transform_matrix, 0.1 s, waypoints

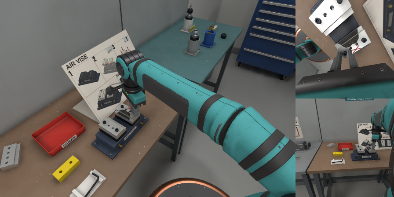R 392 -211 970, 1 0 -100, 78 -63 1, 21. Camera 165 256 1525, 25 -69 -68, -94 -34 0
matrix: 0.625 0.780 0.007 0.392 0.781 -0.625 -0.001 -0.211 0.004 0.006 -1.000 0.970; gripper: 0.021

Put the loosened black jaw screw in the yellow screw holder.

matrix: 0.886 0.463 -0.004 0.393 0.463 -0.886 -0.002 -0.212 -0.005 0.000 -1.000 0.970
